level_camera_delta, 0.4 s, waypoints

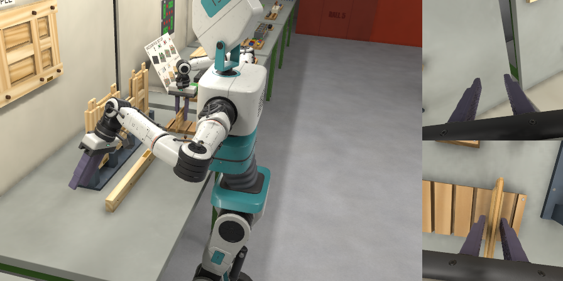R -95 880 2007, 0 100 0, -97 0 24, 30. L -352 725 1124, -45 88 -18, -32 -34 -88, 47. Base. Camera 939, 3 45 89, 100 -6 0

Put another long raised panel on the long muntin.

R500494500500500500470 L500500500 B500500500
